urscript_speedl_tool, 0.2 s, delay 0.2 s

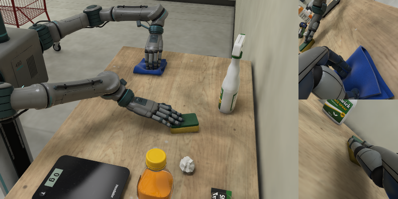R 22 662 768, 28 96 -5, 94 -28 -21, 27, tips 55 104 74, 27 141 91, 5 150 97, -18 142 92, -39 120 81. L 6 624 1144, 1 100 0, 19 0 98, 37, tips 15 -25 122, 21 -79 123, 4 -75 122, -13 -72 119, -28 -74 107. Camera 1529, 0 58 81, 100 0 0

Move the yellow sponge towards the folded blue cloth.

speedl(in_tool([0.072, -0.106, -0.029, 0.00, 0.01, -0.09]), a=5) # right
rq_move(187) # right
set_thumb([0.000, 0.000, 0.000]) # right
set_index([-0.001, -0.007, 0.008]) # right
set_middle([0.000, 0.007, -0.007]) # right
set_ring([0.000, 0.000, 0.000]) # right
set_little([0.000, 0.000, 0.000]) # right
speedl(in_tool([0.000, 0.000, 0.000, 0.00, 0.00, 0.00]), a=5) # left
rq_move(149) # left
set_thumb([0.000, 0.000, 0.000]) # left
set_index([0.000, 0.000, 0.000]) # left
set_middle([0.000, 0.000, 0.000]) # left
set_ring([0.000, 0.000, 0.000]) # left
set_little([0.000, 0.000, 0.000]) # left
